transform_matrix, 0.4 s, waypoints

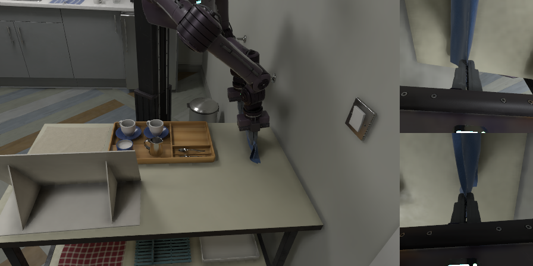R 468 -119 100, 15 10 -98, 80 57 18, 2. L 341 55 99, 14 10 -98, -80 -57 -18, 2. Base. Camera 701 -1008 758, -38 72 -58, 86 51 7
right matrix: -0.580 0.801 0.150 0.468 0.815 0.570 0.104 -0.119 -0.002 0.183 -0.983 0.100; gripper: 0.002
left matrix: 0.580 -0.801 0.145 0.341 -0.814 -0.571 0.103 0.055 0.000 -0.178 -0.984 0.099; gripper: 0.002
base: 0.000 0.000 0.000

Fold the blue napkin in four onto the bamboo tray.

right matrix: -0.580 0.800 0.154 0.451 0.815 0.570 0.108 -0.130 -0.002 0.188 -0.982 0.084; gripper: 0.001
left matrix: 0.581 -0.789 0.199 0.325 -0.814 -0.565 0.137 0.045 0.005 -0.242 -0.970 0.085; gripper: 0.001
